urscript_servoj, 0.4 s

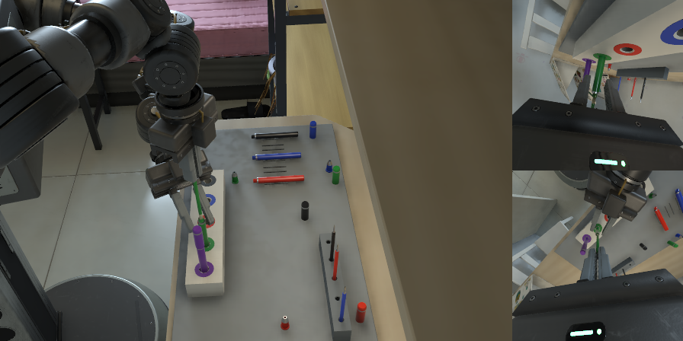R joints 148 42 -127 126 -70 36 -151, 407 -304 1137, 0 0 -100, 67 74 1, 5. L joints 74 -8 -85 100 -36 -35 92, 405 -291 1001, 20 -85 -49, 97 23 0, 26. Torso joints 720. Base. Camera 382 -942 1742, 14 70 -70, 97 -24 -4
servoj([2.5897, 0.7245, -2.2115, 2.2047, -1.2270, 0.6359, -2.6290]) # right
rq_move(244) # right
servoj([1.2886, -0.1377, -1.4796, 1.7456, -0.6329, -0.6041, 1.6113]) # left
rq_move(194) # left
set_torso([0.720])
set_base([0.000, 0.000, 0.0000])

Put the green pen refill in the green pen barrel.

servoj([2.5374, 0.7378, -2.2158, 2.2382, -1.2029, 0.5688, -2.6000]) # right
rq_move(254) # right
servoj([1.2885, -0.1376, -1.4796, 1.7442, -0.6325, -0.6028, 1.6106]) # left
set_base([0.000, 0.000, -0.0001])
